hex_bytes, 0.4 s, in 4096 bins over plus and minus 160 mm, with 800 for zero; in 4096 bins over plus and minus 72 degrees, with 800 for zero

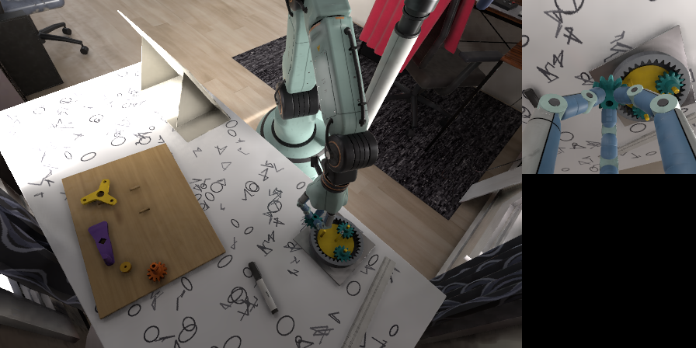R 198 639 347, -2 100 -2, 96 2 -27, 13, tips 0 -13 146, 12 8 145, -14 8 146. Base. Camera 753, 7 80 59, 100 -9 0

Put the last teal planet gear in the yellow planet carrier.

8229DB922800800800FFF800800800800800800800800800800800800
